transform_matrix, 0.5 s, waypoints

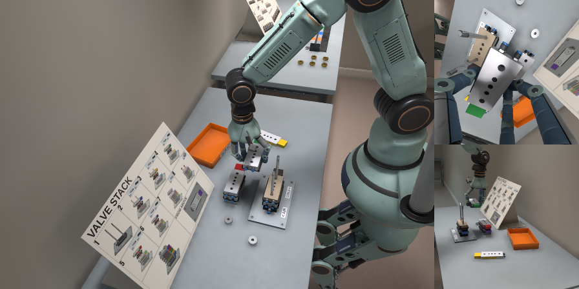R 381 154 179, -6 0 -100, 100 0 -6, 33, tips 0 -58 146, 5 6 146, -5 6 146. Base. Camera 208 827 887, 27 -68 -68, -95 -31 -6
matrix: 0.005 0.998 -0.061 0.381 1.000 -0.005 -0.001 0.154 -0.001 -0.061 -0.998 0.179; gripper: 0.033; thumb: 0.000 -0.058 0.146; index: 0.005 0.006 0.146; middle: -0.005 0.006 0.146
base: 0.000 0.000 0.000

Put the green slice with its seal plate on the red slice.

matrix: -0.002 0.998 -0.058 0.442 1.000 0.002 -0.001 0.147 -0.001 -0.058 -0.998 0.119; gripper: 0.035; thumb: 0.000 -0.026 0.141; index: -0.022 -0.013 0.120; middle: 0.023 -0.014 0.120
